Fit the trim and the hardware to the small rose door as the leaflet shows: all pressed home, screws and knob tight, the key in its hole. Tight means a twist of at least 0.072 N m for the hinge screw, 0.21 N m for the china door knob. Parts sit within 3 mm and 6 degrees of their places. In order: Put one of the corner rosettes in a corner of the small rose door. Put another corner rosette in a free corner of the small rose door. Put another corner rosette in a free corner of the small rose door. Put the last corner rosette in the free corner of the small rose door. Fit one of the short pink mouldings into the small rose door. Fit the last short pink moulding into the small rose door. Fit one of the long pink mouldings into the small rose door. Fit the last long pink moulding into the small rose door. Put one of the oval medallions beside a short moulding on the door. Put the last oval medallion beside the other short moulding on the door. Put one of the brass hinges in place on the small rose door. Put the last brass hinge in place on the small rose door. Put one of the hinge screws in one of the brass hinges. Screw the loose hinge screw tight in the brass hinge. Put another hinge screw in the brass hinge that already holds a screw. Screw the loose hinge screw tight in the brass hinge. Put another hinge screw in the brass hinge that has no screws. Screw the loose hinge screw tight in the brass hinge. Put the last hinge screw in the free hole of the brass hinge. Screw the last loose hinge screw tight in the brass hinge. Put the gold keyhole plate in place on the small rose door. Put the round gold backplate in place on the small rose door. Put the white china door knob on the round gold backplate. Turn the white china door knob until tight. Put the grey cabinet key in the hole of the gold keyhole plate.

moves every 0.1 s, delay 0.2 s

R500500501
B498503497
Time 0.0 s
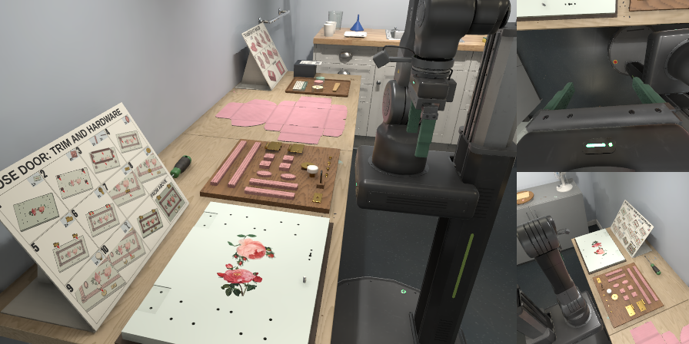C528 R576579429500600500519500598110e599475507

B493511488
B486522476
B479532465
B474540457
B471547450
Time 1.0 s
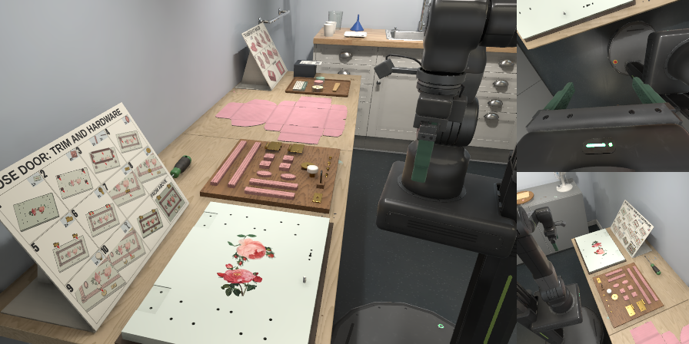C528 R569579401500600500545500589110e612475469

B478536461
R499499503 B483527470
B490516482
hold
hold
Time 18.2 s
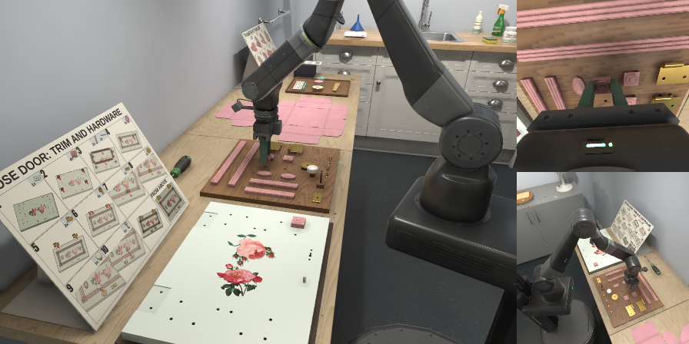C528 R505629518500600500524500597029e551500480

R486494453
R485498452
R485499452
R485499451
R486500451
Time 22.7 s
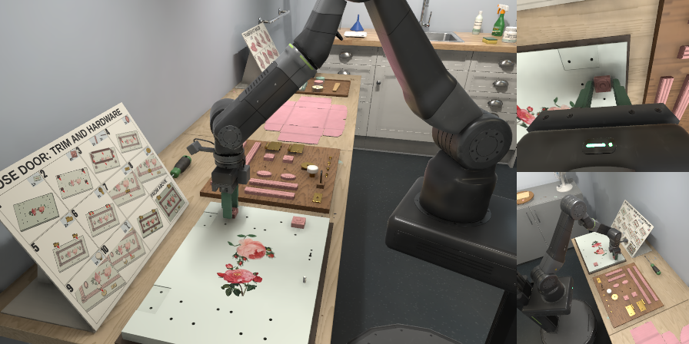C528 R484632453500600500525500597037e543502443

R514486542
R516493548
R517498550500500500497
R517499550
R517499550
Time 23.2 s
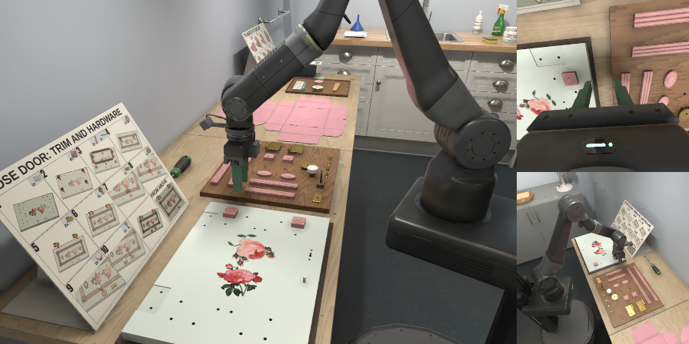C528 R491626476499600500525501597042e549497456

R517500550501499500507
R517500550
R517499550
R517499550
R516500550
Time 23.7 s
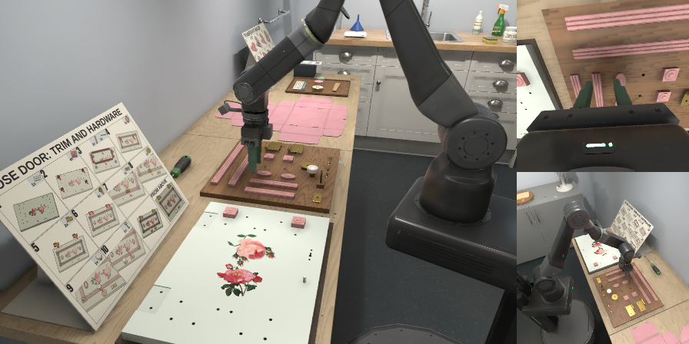C528 R500626504499600500524500597039e552498471

R516502549
R516504547
R513508539
R510512529
R506511516
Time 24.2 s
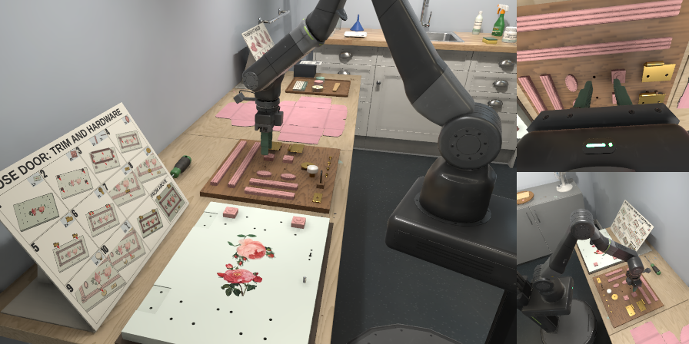C528 R507628530499600500524501597039e553501486

R502507506
hold
R501500499
hold
hold
hold
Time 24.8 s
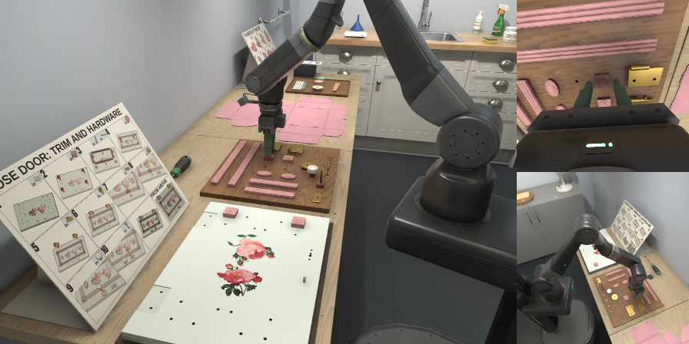C528 R509632534500600500524500597039e552504490

hold
R500500499
R500500498
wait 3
R501505500
R501511500
R500511500
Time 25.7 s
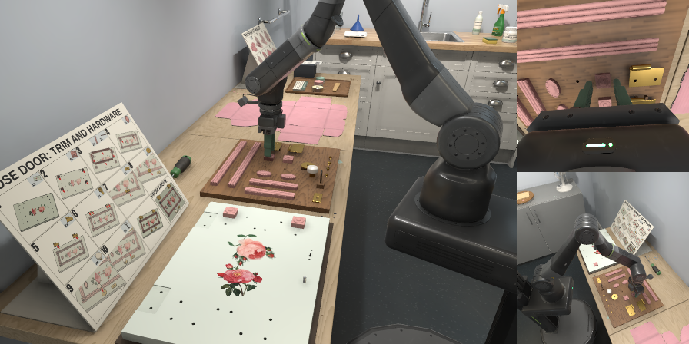C528 R509632534499600500524500597039e551504490

R500508500
R501504499
hold
hold
R501499500500500500461
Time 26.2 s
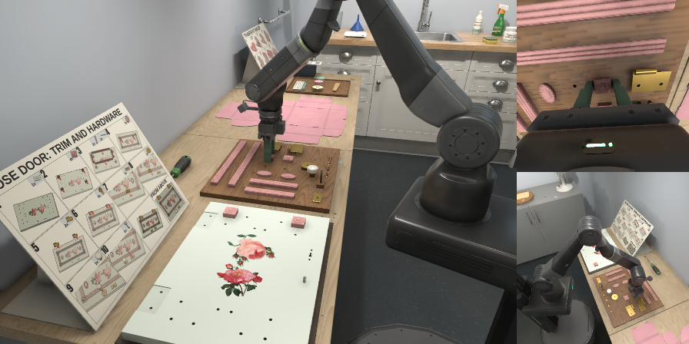C528 R509637534500600500524500597039e549507491

hold
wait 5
R500499499
hold
hold
hold
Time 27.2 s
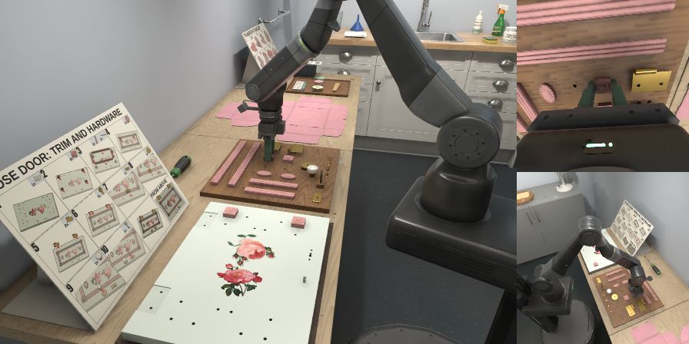C528 R508637534500600500524500597029e549507491

R501496499
R501492499
R501486499
R500481497
R499479482
R500481465
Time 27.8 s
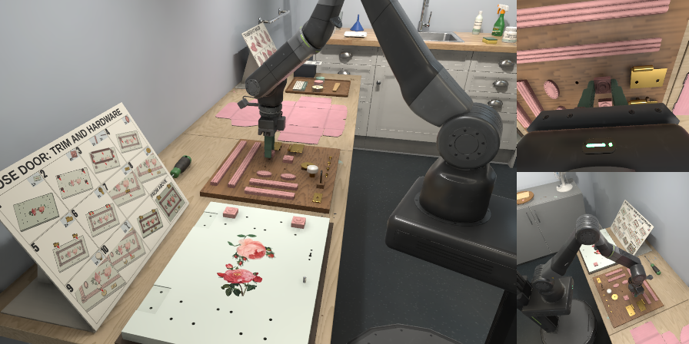C528 R508631534499600500524500597029e552503489

R500487453
R499494448
R498498447
R498500446
R499500446
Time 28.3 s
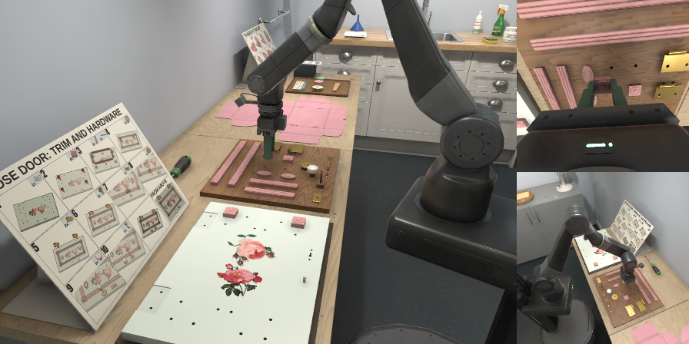C528 R508626509500600501524499597029e555495473

R499499446
R499499447
R499499447
R499499447
R499499446
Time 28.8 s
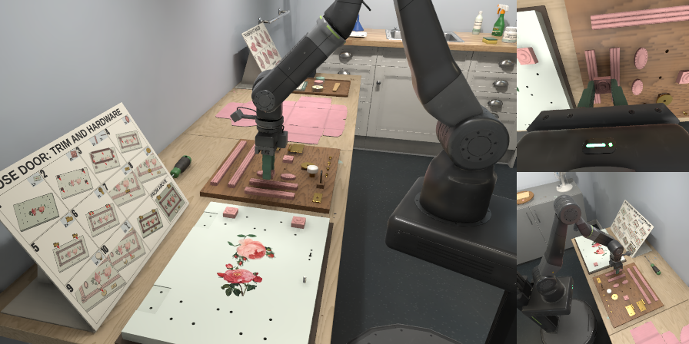C528 R507626479500600501524499597029e557492457

R499500446
R499500447
R499499447
R499499447
R498499447
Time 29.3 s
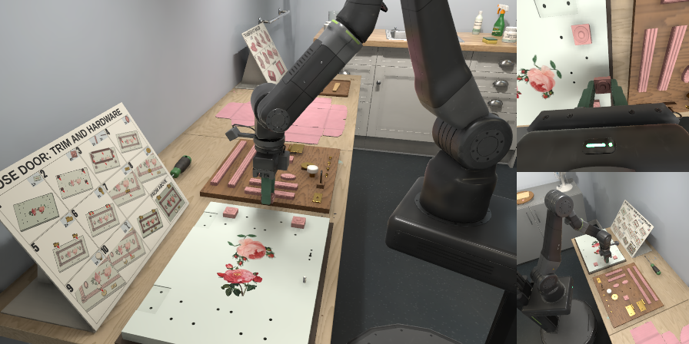C528 R506626449500600501524499597029e559491441

R498499447
R499500447
R499500447
R498499447
R498499448
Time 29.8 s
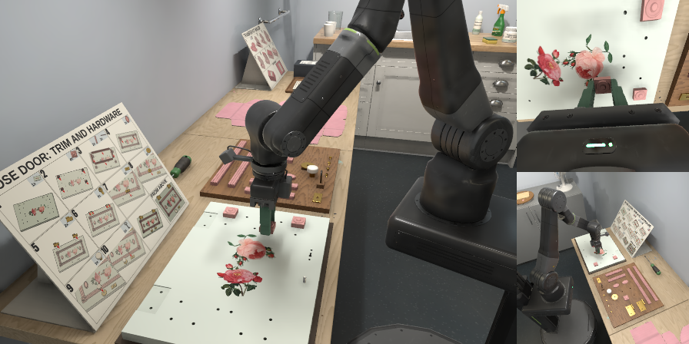C528 R505626419500600501524499597029e560493426

R498500448
R499499447
R499499447
R499500447
R498502448
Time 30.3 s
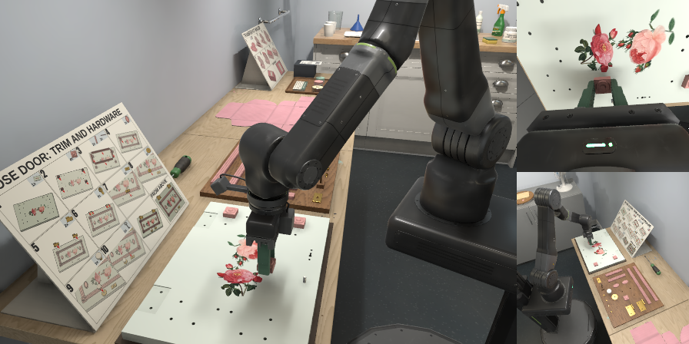C528 R504626389500600501524499597029e562498411

R498504450
R499509459
R500512469
R500510483
R500507494
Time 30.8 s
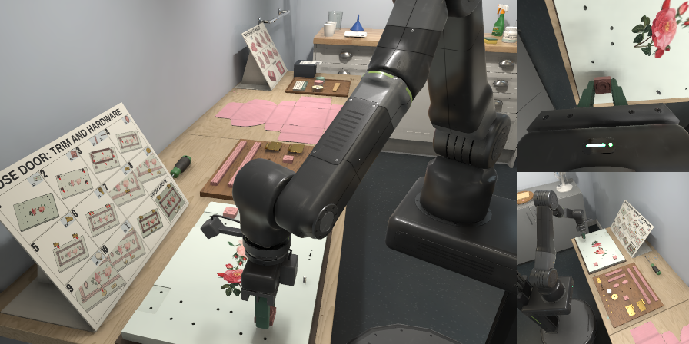C528 R504630364500600501524499597029e561506398

hold
hold
hold
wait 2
R500500503
hold
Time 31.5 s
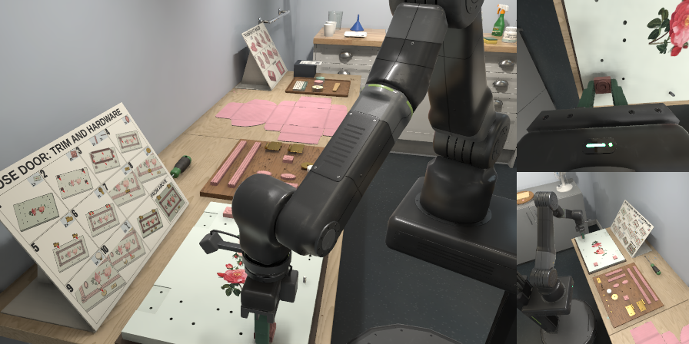C528 R504632362500600500524500597029e560508396

hold
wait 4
R501501500
R501504500
R501505501
R501505501
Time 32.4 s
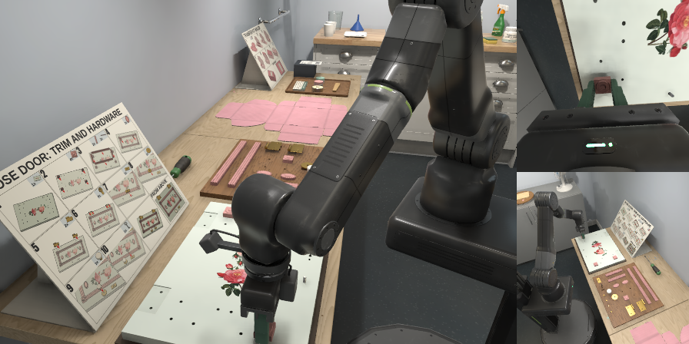C528 R504632363500600500524500597029e560508396

R500506501
R500507501
hold
R501503501
hold
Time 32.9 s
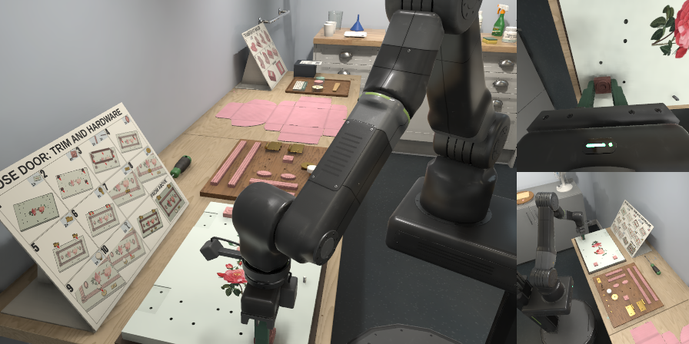C528 R504635363500600500524500597029e559509395

hold
R501501501500500500514
R500500501500500500508
R500499501
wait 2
R501498501
R501491501
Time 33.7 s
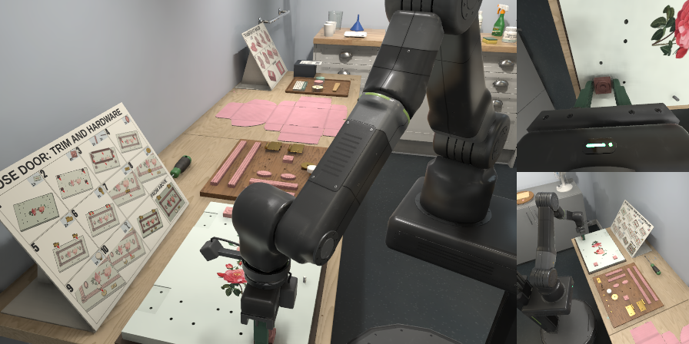C528 R503635363500600500524500597037e559509395

R501483503
R503480517
R505481534500500500505
R506487545
R506494551
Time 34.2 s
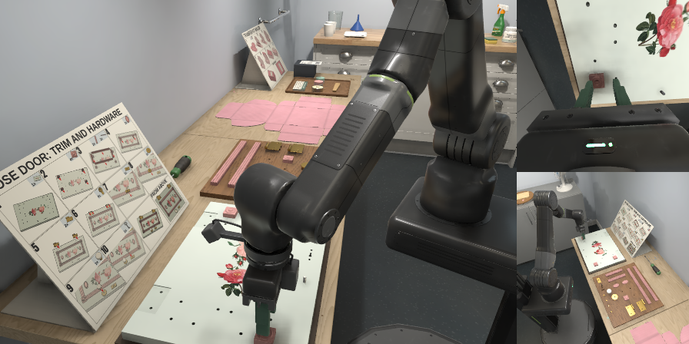C528 R505627370499600500524500597037e562503402

R507498553
R507499553500500500505
R507499553500500500497
R507499553
R507500553
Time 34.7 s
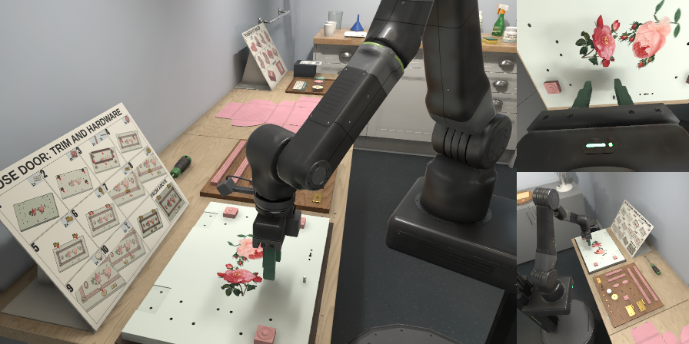C528 R508626399499600499524501597042e563495417

R507500552
R508499553
R508499553
R507500553
R506500553
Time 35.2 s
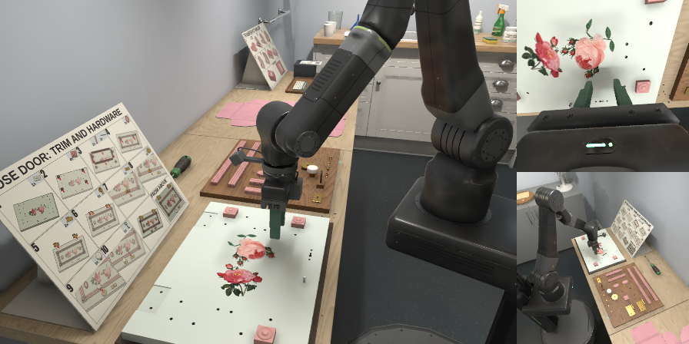C528 R511626428500600499524501597039e563490431

R507499553
R508499552
R508500553
R507499553
R507499553
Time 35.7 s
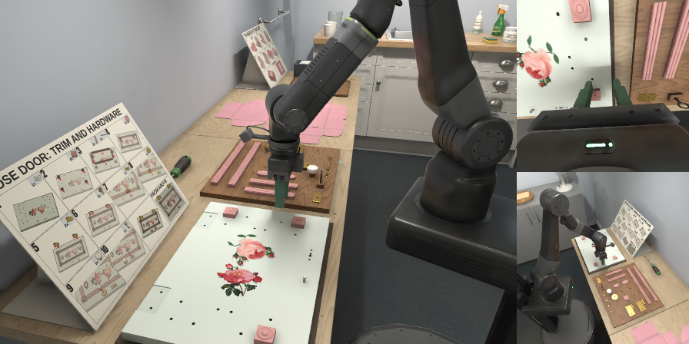C528 R515626458500600499524501597039e562489446

R507500553
R507500553
R506499553
R506499553
R507500553
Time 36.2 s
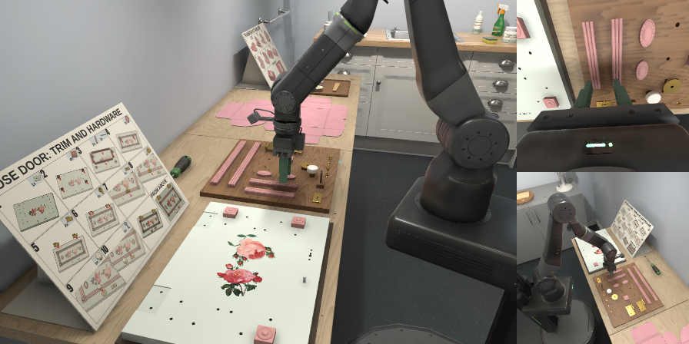C528 R518626487499600499524501597039e562489462

R507500553
R506500553
R507501552
R507504550
R506509542
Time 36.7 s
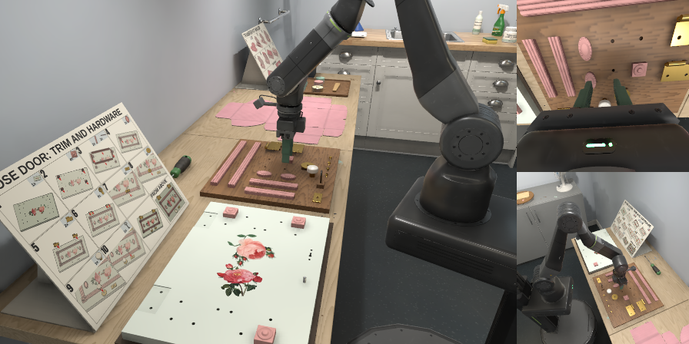C528 R521626516499600499524501597039e561493479

R504512531
R502511516
R501507505
R501503500
R501500500
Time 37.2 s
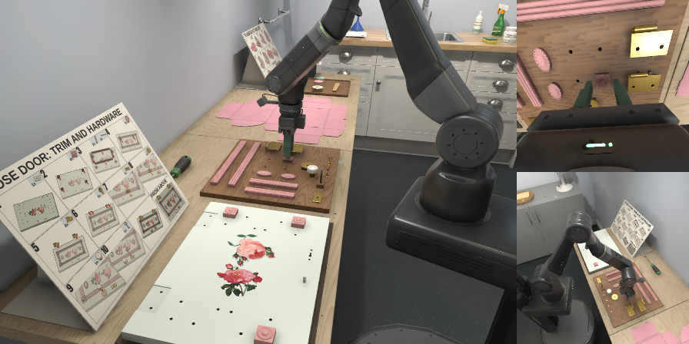C528 R523632531500600499524501597039e558498488

hold
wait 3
R501499498
R501499497
hold
hold
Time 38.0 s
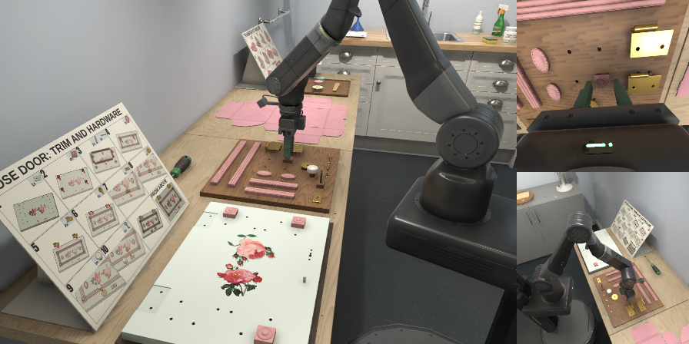C528 R523632530500600500524500597039e558498488

hold
R500506500
R500512500
R500511500
R501508499
hold
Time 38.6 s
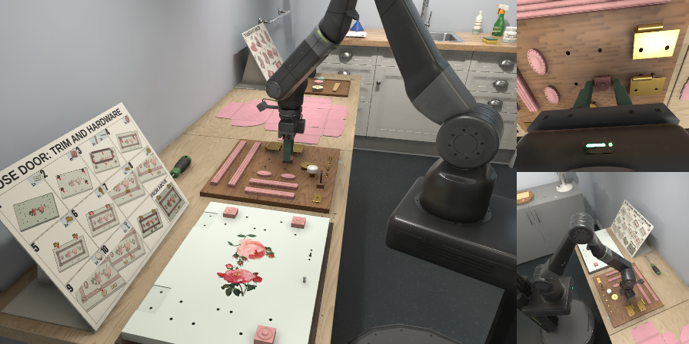C528 R523636531500600500524500597039e556501490

hold
hold
R501500500500500500461
hold
hold
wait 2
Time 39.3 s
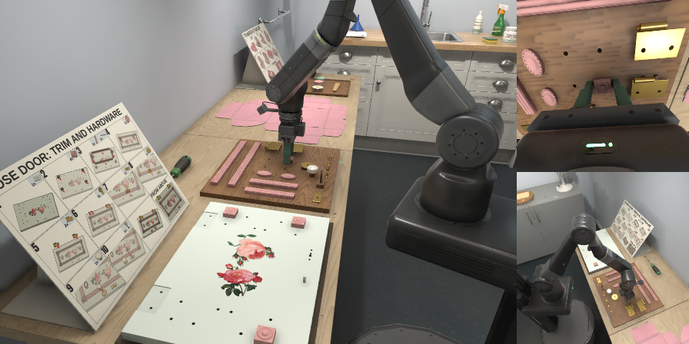C528 R523637531500600500524500597039e555501490

hold
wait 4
R501496499
R501491499
R501486499
R499481497
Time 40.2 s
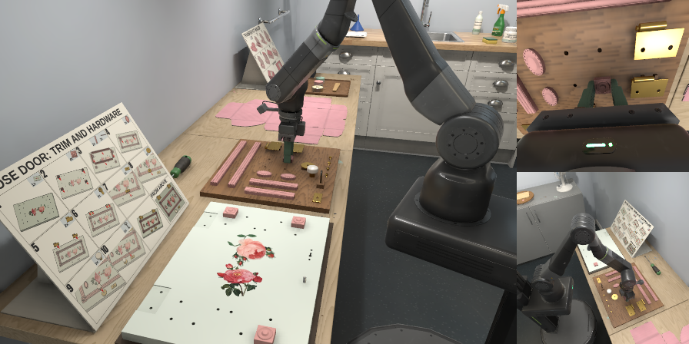C528 R523635530500600500524500597029e556500489

R495477486
R490475472
R486483460
R483492453
R481497450
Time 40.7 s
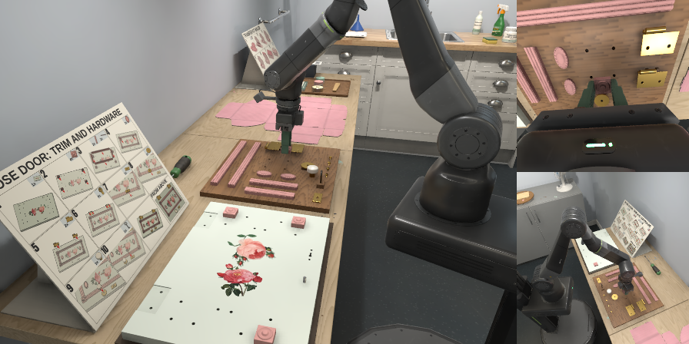C528 R519624519500600500524500597029e561493479

R481499449
R482499449
R482499450
R481499450
R481500450
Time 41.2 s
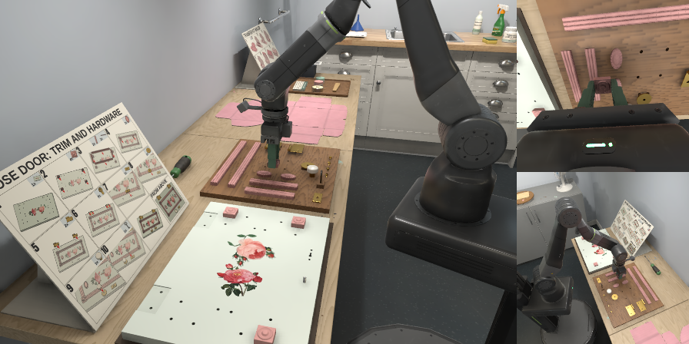C528 R508624491500600500524500597029e558492464

R482500450
R482499450
R482499450
R482499451
R481500451
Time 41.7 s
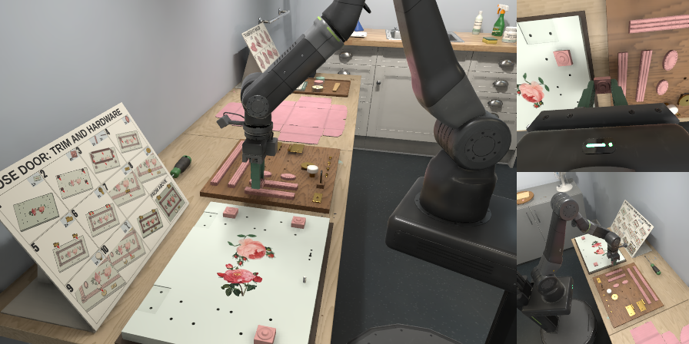C528 R498624463500600500524500597029e555493449

R481500450
R482499450
R482499451
R482499451
R482499451
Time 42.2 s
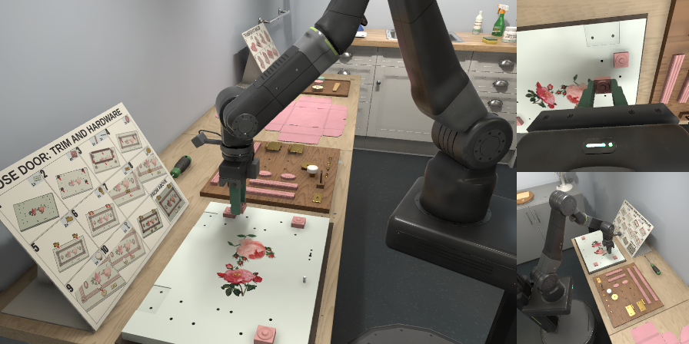C528 R487624435500600500524500597029e551498435

R482499451
R482500451
R482499451
R482499451
R482499451
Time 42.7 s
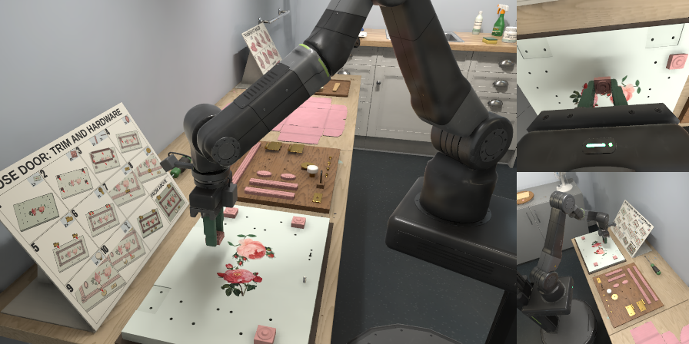C528 R477624407500600500524500597029e546505421

R481500451
R482503451
R483507453
R486513463
R491517474
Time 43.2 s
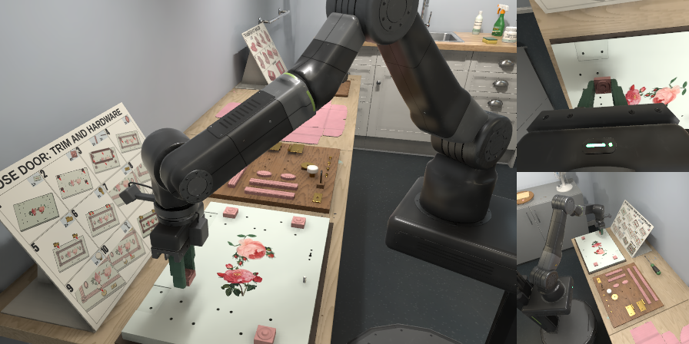C528 R467626380500600500524500597029e541518406

R496514487499501500500
R499508496
hold
R501500501
hold
